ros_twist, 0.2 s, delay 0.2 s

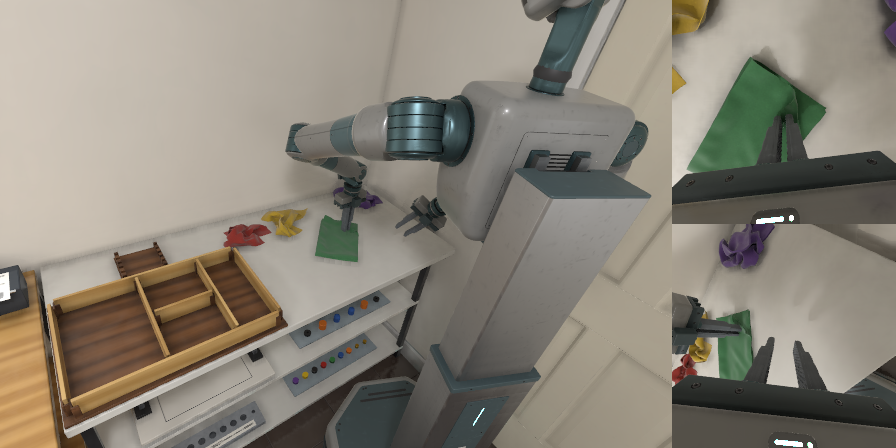R 494 -29 79, 47 33 -82, -43 -72 -54, 34. L 614 162 7, 0 0 -100, 45 -89 0, 8. Base. Camera -566 563 855, 79 -24 -56, -21 -97 12

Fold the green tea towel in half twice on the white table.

right_twist: {linear: {x: 0.000, y: 0.000, z: 0.000}, angular: {x: 0.00, y: 0.00, z: 0.00}}
right_gripper: {position: 0.034}
left_twist: {linear: {x: 0.000, y: 0.000, z: 0.000}, angular: {x: 0.00, y: 0.00, z: 0.00}}
left_gripper: {position: 0.000}
cmd_vel: {linear: {x: 0.000, y: 0.000}, angular: {z: 0.00}}
